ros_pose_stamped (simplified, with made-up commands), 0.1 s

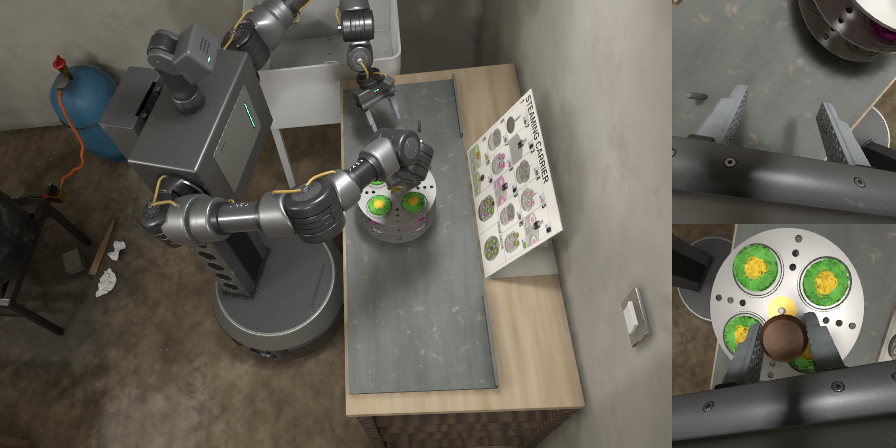R 521 47 242, -27 32 -91, 76 65 0, 39. L 426 277 161, 36 -34 -87, -69 -72 0, 68. Camera 744 -729 1506, -24 43 -87, 96 26 -14
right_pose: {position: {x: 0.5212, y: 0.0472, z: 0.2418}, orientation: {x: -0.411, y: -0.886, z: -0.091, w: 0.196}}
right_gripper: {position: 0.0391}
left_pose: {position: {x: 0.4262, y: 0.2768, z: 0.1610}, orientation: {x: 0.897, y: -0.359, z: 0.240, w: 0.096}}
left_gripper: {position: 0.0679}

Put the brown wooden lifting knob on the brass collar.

right_pose: {position: {x: 0.5040, y: 0.0634, z: 0.2361}, orientation: {x: -0.370, y: -0.903, z: -0.082, w: 0.200}}
right_gripper: {position: 0.0335}
left_pose: {position: {x: 0.4264, y: 0.2765, z: 0.1610}, orientation: {x: 0.897, y: -0.359, z: 0.240, w: 0.096}}
